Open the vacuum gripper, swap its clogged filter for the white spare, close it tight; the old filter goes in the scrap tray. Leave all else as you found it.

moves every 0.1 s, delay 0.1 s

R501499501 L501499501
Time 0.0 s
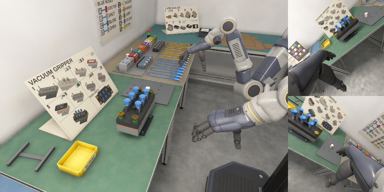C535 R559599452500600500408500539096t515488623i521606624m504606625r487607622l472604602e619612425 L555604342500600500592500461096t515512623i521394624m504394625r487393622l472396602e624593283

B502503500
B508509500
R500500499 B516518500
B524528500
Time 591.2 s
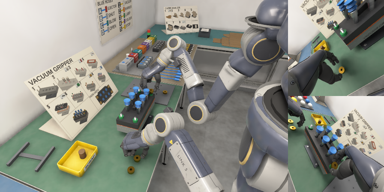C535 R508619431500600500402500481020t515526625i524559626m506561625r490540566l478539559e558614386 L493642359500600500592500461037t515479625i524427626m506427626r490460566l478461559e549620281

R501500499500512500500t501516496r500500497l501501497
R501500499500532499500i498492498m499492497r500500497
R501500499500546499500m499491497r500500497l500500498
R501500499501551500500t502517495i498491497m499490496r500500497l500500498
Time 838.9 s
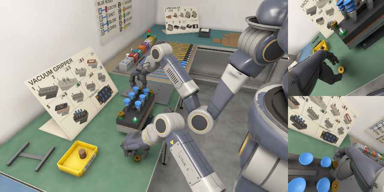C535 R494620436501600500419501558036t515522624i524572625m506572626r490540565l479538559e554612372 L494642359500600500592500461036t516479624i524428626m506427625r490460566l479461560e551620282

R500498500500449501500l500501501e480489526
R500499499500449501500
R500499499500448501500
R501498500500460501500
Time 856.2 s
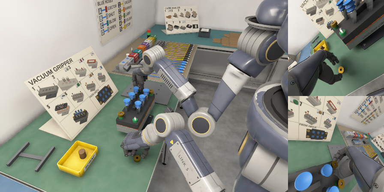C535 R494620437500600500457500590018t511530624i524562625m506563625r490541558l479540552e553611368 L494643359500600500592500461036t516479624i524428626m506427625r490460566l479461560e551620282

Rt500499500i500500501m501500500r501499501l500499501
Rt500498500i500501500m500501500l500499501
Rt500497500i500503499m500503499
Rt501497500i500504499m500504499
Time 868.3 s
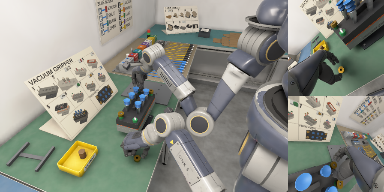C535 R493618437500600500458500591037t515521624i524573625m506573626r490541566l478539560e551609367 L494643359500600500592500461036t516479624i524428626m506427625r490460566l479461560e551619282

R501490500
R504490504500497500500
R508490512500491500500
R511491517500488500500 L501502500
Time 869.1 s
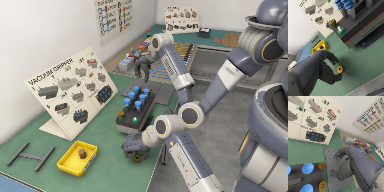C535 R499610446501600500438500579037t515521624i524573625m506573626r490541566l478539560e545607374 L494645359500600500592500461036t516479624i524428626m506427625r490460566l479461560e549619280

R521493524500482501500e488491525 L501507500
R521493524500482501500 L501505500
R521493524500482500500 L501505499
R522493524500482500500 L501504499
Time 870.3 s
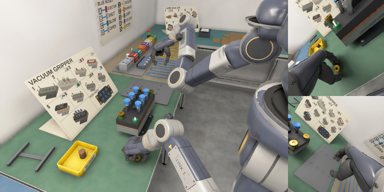C535 R522603474500600500402500522037t515521624i524573625m506573626r490541566l478539560e540594410 L494649359500600500592500461036t516479624i524428626m506427625r490460566l479461560e547619278

hold
hold
R500499499
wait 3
Lt499495500i499506500m500504501
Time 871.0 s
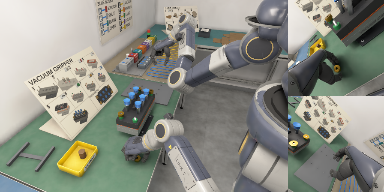C535 R522603473500600500403500522037t515521624i524573625m506573626r490541566l478539560e540594410 L494649359500600500592500461036t516479624i524428626m506427625r490460566l479461560e547619278

hold
Lt500495500i500506500m500505500
Lt500496500i500506500m500506500
Lt500496500i500506500m500506500
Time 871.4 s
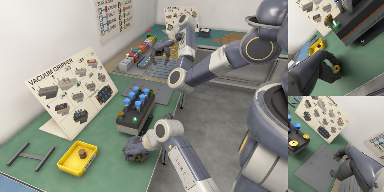C535 R522603473500600500403500522037t515521624i524573625m506573626r490541566l478539560e540594410 L494649359500600500592500461025t515473624i524434626m506432625r490460566l479461560e547619278

Lt500496500i500506500m500505500
Lt500499499i500502499m500501499
Lt501491498i499504498m500504498r500499499l500500499
Lt502483495i499507497m499507497r500500497l501500497
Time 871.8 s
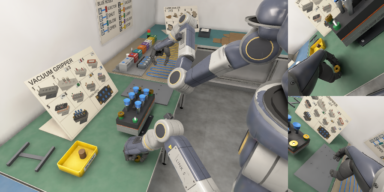C535 R522603473500600500403500522037t515521624i524573625m506573626r490541566l478539560e540594410 L494649359500600500592500461021t515473624i524438626m507435625r490460566l479461560e547619278

Lt502479493i498509497m499509496
Lt502481494r500500497l501500497
Li498510497m500510496r500500497
Lt501482494r500500497l500500498
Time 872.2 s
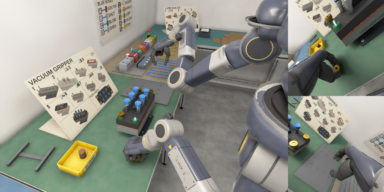C535 R522603473500600500403500522037t515521624i524573625m506573626r490541566l478539560e540594410 L494649359500600500592500461017t516470624i523439625m506436625r490460562l479461556e547619278

Lr500500497l500500498
hold
L501498498r500499497l500499498
L501494498
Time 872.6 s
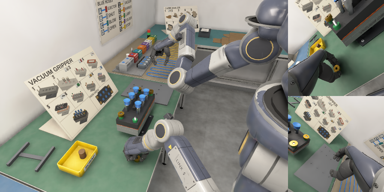C535 R522603473500600500403500522037t515521624i524573625m506573626r490541566l478539560e540594410 L494649359500600500592500461017t516470624i523439625m506436625r491460559l479461554e547619278

L500491499
L500491499r499499499l500499499
L499486498500498500500
L498476499500494500500e512500521
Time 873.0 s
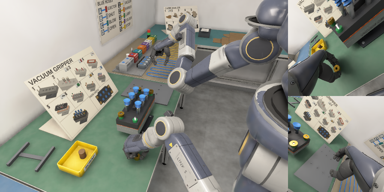C535 R522603473500600500403500522037t515521624i524573625m506573626r490541566l478539560e540594410 L494646359500600500592500461017t516470624i523439625m506436625r490459557l479459552e548619279

L496470499500492500500t500482494r500499499l500499499
L494468499500491501500
L497470503500490500500
L496472507500488500500
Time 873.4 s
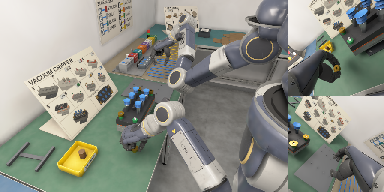C535 R522603473500600500403500522037t515521624i524573625m506573626r490541566l478539560e540594410 L492633359500600500596500473017t515470624i523439625m506436625r490458556l478458551e554619291

L496474510499487500500
L497475511499487500500
L497474511500487501500
L496474511500486501500
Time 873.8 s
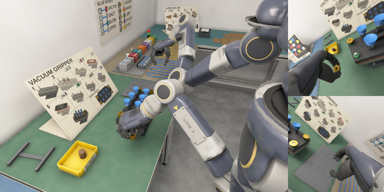C535 R522603474500600500403500522037t515521624i524573625m506573626r490541566l478539560e540594410 L490621364500600499600500493017t515470624i523439625m506436625r490458556l478458551e560613310

L497480512500487500500
L500490514500490500500
L502496516500491501500
L502497516500491501500
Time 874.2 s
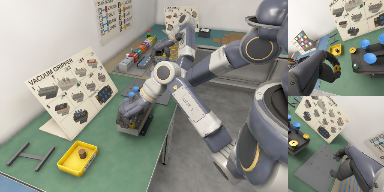C535 R522603474500600500403500522037t515521624i524573625m506573626r490541566l478539560e540594410 L489614371500600499599500511017t515470624i523439625m506436625r490458556l478458551e561606324

L502497516501491500500
L502498517501491500500
L501498513500494500500
L501499505500497500500
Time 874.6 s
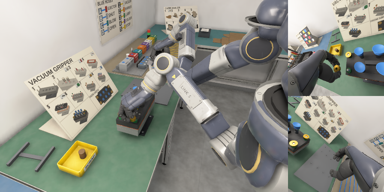C535 R522603473500600500403500522037t515521624i524573625m506573626r490541566l478539560e540594410 L490613379500600499597500525017t515470624i523439625m506436625r490458556l478458551e561600331

hold
hold
L502499503
L503500508
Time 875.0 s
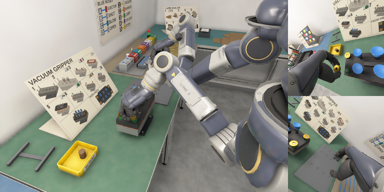C535 R522603473500600500403500522037t515521624i524573625m506573626r490541566l478539560e540594410 L490613379500600499597500526017t515470624i523439625m506436625r490458556l478458551e561599332

L503500509
L502500508
L502500508
L503501508
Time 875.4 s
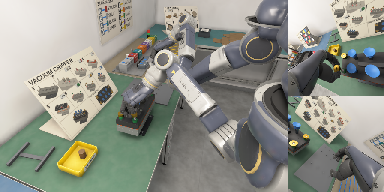C535 R522603474500600500403500522037t515521624i524573625m506573626r490541566l478539560e540594410 L491614384500600499597500526017t515470624i523439625m506436625r490458556l478458551e560597334

L503501505
L502502502
L501502500
L501503500
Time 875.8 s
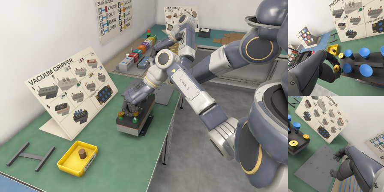C535 R522603473500600500403500522037t515521624i524573625m506573626r490541566l478539560e540594410 L492615387500600499597500526017t515470624i523439625m506436625r490458556l478458551e560596335

hold
hold
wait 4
L500501497
L500502495
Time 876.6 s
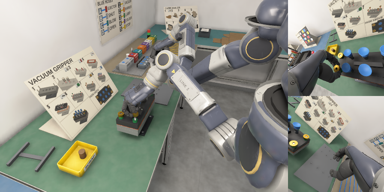C535 R522603473500600500403500522037t515521624i524573625m506573626r490541566l478539560e540594410 L492616387500600499597500526017t515470624i523439625m506436625r490458556l478458551e560597335

hold
hold
hold
hold
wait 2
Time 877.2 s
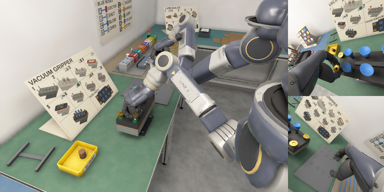C535 R522603473500600500403500522037t515521624i524573625m506573626r490541566l478539560e540594410 L492616386500600499597500526017t515470624i523439625m506436625r490458556l478458551e560597334

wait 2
L501501499t502481494r500499500
L501503499
L501503498e503499500
L501503498
L501503499
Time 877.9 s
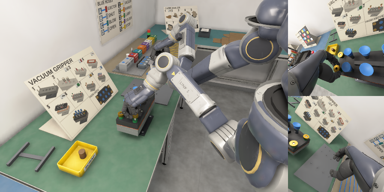C535 R522603473500600500403500522037t515521624i524573625m506573626r490541566l478539560e540594410 L492617386500600499597500526017t515470624i523439625m506436625r490457556l478458551e561597334

L500502499
hold
hold
hold
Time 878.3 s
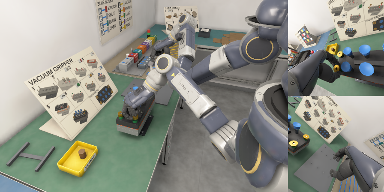C535 R522603473500600500403500522037t515521624i524573625m506573626r490541566l478539560e540594410 L492618386500600499597500526017t515470624i523439625m506436625r490457556l478458551e561598334

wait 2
L501499499500507500500
L502500499500514500500
L502500499501516500500
L501499499501516500500
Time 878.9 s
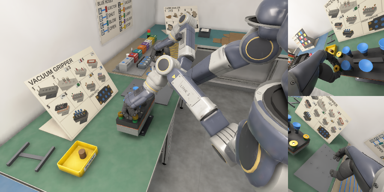C535 R522603473500600500403500522037t515521624i524573625m506573626r490541566l478539560e540594410 L492619386500600499599500516017t515470624i523439625m506436625r490457556l478458551e561600332

L501500498500517500500
L501500498500517500500
L501499499500516500500
L502499499500516500500
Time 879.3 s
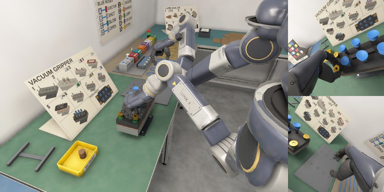C535 R522603473500600500403500522037t515521624i524573625m506573626r490541566l478539560e540594410 L492619386500600499599500490017t515470624i523439625m506436625r490457556l478458551e561604327

L502499498501516500500
L502500498501516500500
L501500498500516500500e499504495
L501500498500516500500
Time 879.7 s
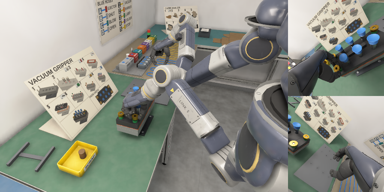C535 R522603473500600500403500522037t515521624i524573625m506573626r490541566l478539560e540594410 L492619385499600500594501466017t515469624i523439625m506436625r490457556l478458551e559607322

L501500498500516500500
L501500498500516500500
L501501498500516500500
L501501498500516500500
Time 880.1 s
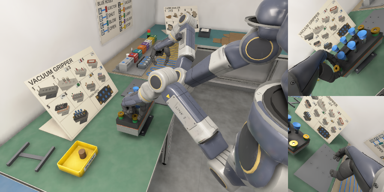C535 R522603473500600500403500522037t515521624i524573625m506573626r490541566l478539560e540594410 L492619385499600500582500443017t515469624i523439625m506436625r490457556l478458551e558608320

L501501498500516499500
L501501498500515499500
L501501498500509500500
hold
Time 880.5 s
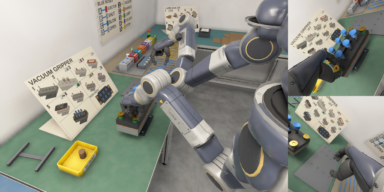C535 R522603473500600500403500522037t515521624i524573625m506573626r490541566l478539560e540594410 L492619385500600500566500425017t515469624i523439625m506436625r490457556l478458551e555610319

hold
Lt501486496i499508498m500507498
Lt500495499i500503499m500503499
Lt500501500i500499500m500499500
Lt500502500i500498500m500498500
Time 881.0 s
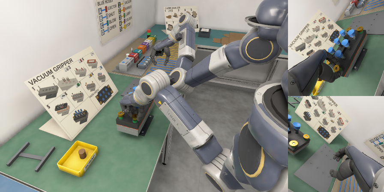C535 R522603473500600500403500522037t515521624i524573625m506573626r490541566l478539560e540594410 L492619385499600500564501423018t515470624i524439626m506435625r490457556l478458551e555610319

Lt500503500i499497500m500497500
Lt500504500i500496500m500496500
Lt500506500i500491500m500494500r500501502l501502502
Li500493500m500496500r500502506l500501503
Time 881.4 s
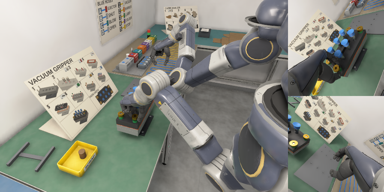C535 R522603473500600500403500522037t515521624i524573625m506573626r490541566l478539560e540594410 L493619385499600500564500423025t515473624i523435626m506432625r490457556l478458551e555610319

Lr500501504l501502506
Ll500501503
L501499499500497500500t500501500r500500502
L501499498500479500500l500500502
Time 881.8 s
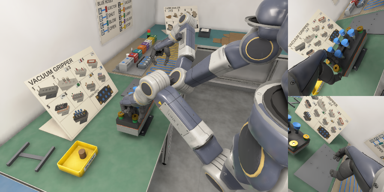C535 R522603473500600500403500522037t515521624i524573625m506573626r490541566l478539560e540594410 L493619385499600500565500424035t515478624i523428626m506428625r490459561l479460556e555610319

L500500498500459500500r500500502e516491509
L500499499500450500500r500500502
L501499500500449500500r500500502l500500502
L500499499500449501500r500500502
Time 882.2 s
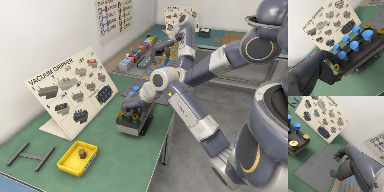C535 R522603473500600500403500522037t515521624i524573625m506573626r490541566l478539560e540594410 L492619385501600500594499466035t515478624i523428626m506428625r490459563l478460558e560606323

L499498498500448501500
L499498498499448500500r500501501
L500498499499453500500r500501501
L500498499500471501500
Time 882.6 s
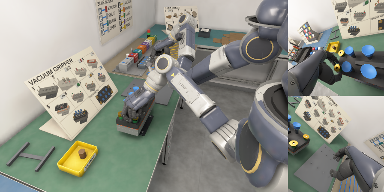C535 R522603473500600500403500522037t515521624i524573625m506573626r490541566l478539560e540594410 L492619385501600500590500543035t515478624i523428626m506428625r490459565l478460559e561595336

hold
L501499498500499500500
L501499498
Lt500496500i500505500m500505500
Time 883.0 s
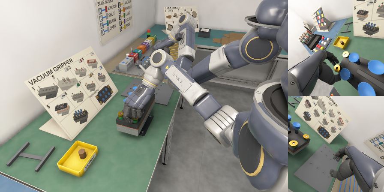C535 R522603473500600500403500522037t515521624i524573625m506573626r490541566l478539560e540594410 L492619385500600499577500564035t515478624i523428626m506428625r490460566l478460559e558590341

Li500506500
Lt500496500i500506500m500505500
Lt500497501i500506500m500505500
Lt500497501i500506500m500505500
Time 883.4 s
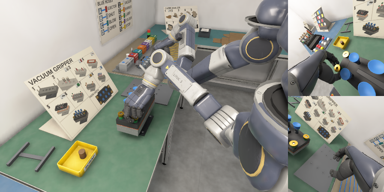C535 R522603474500600500403500522037t515521624i524573625m506573626r490541566l478539560e540594410 L492619385500600499577500564026t515474624i523434626m506433625r490460566l478460559e558590341

Lt500496500i500501500m500505500
Li500500499m500501499
Lt500491497i499506498m500503498r500500499
Lt501486496i499510497m500506497r500500497l501500497
Lt501486496i499511497m500508497
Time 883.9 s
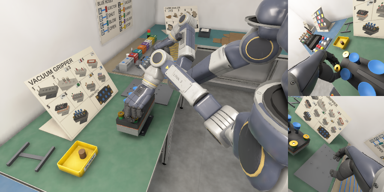C535 R522603473500600500403500522037t515521624i524573625m506573626r490541566l478539560e540594410 L492619385500600499577500564021t515472625i524436626m506436625r490460566l478460559e558590341

L500499499500503500500r500500497
L500500499500521500500r500500497l500500498e509512488
L501500499501541500500t501486496i498508498r500500497l500500498
L502500499501550500500t502485496i498508498r500500497l500499498
